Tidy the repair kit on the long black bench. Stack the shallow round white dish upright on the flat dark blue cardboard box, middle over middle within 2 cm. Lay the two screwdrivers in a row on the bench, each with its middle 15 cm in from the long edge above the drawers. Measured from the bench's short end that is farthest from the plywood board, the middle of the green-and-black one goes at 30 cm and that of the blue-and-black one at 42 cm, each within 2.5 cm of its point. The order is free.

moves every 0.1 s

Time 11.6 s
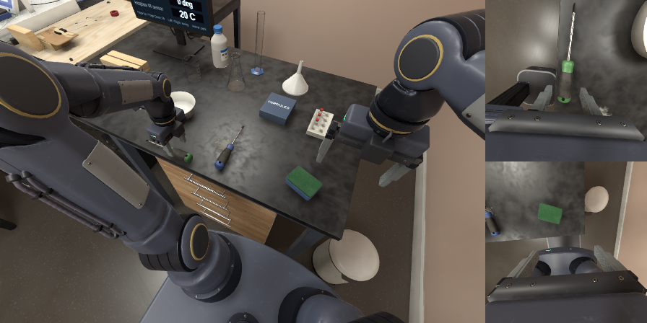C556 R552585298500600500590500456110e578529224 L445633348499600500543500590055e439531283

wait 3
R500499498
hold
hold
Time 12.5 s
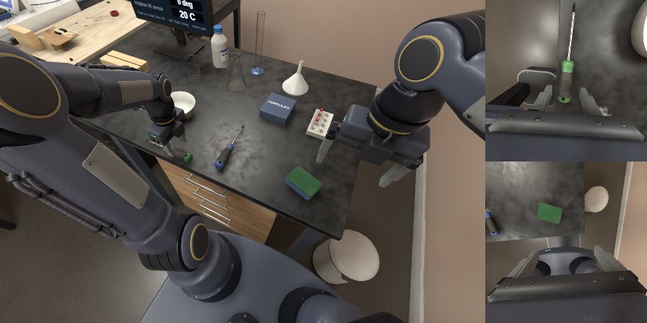C556 R552585298500600500590500456110e578529224 L445633348499600500544500590055e439531283

L500511499
L499523499
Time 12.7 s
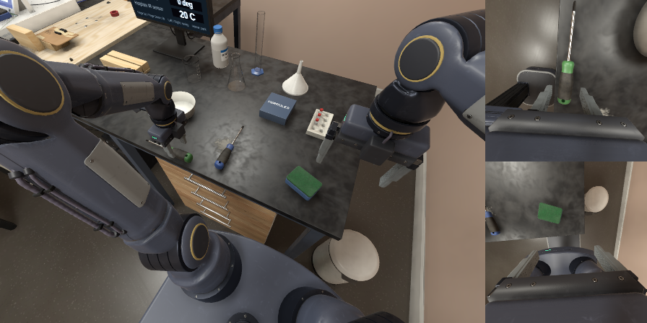C556 R552585298500600500590500456110e578529224 L445636348499600500544500590055e439531285

L499528499
L500524499
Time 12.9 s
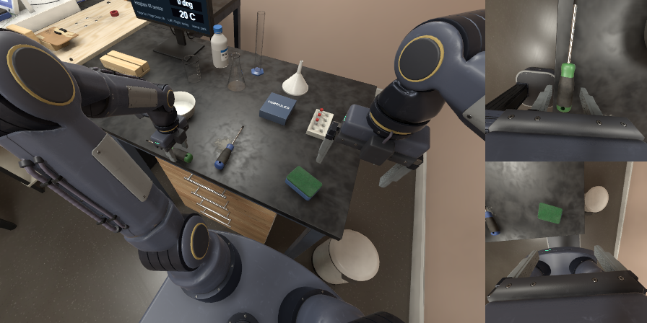C556 R552585298500600500590500456110e578529224 L445642348499600500544501590055e439531289

L501514499
L500505499
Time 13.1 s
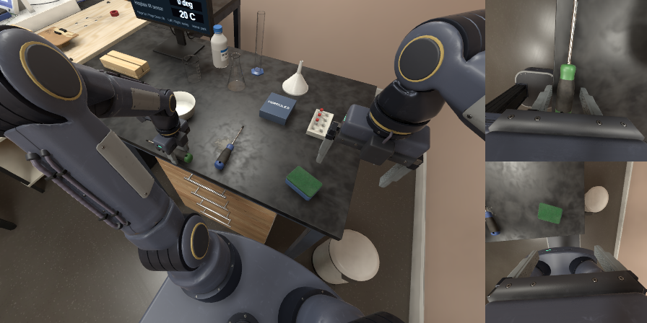C556 R552585298500600500590500456110e578529224 L445645348499600500544500590055e440532291

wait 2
L500499499500500500460
L500499499500500500460
L500499499500500500460
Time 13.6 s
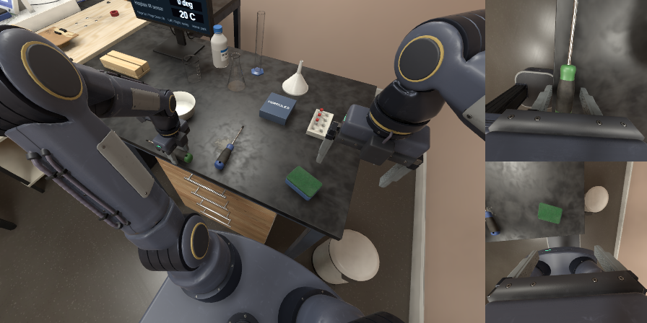C556 R552585298500600500590500456110e578529224 L445645348499600500544501590055e440532292

hold
hold
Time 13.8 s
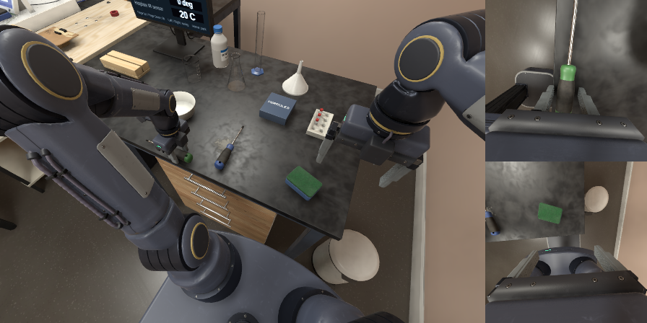C556 R552585298500600500590500456110e578529224 L445645348499600500544501590040e440532292

L501499498501500500460
hold
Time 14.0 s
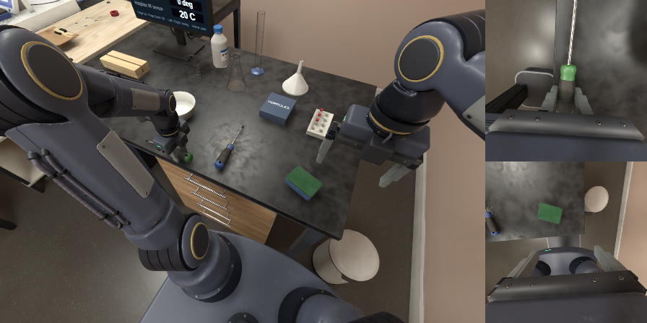C556 R552585298500600500590500456110e578529224 L445645348499600500544500590033e440532291

hold
L500498499500501500500
